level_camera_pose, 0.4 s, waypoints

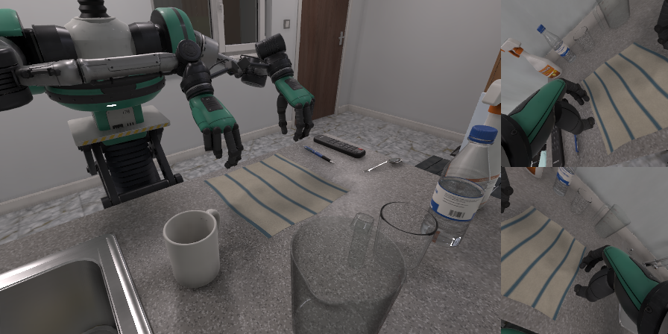R -63 273 538, -1 100 0, 61 0 -80, 35, tips 15 22 125, 24 72 125, 6 72 126, -10 40 66, -21 39 60. L 101 269 665, 0 100 0, -61 0 79, 35, tips 15 -22 125, 24 -72 125, 7 -72 125, -10 -40 66, -21 -39 60. Camera 1282, -1 49 87, 100 2 0
R484568384499600500561500420035t500500500i500500500m500500500r500500500l500500500 L525567416500600500439500579035t500500500i500500500m500500500r500500500l500500500

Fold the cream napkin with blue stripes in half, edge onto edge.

R485570383500600500560500420035t500500501r500501500 L526569415499600500439500579034
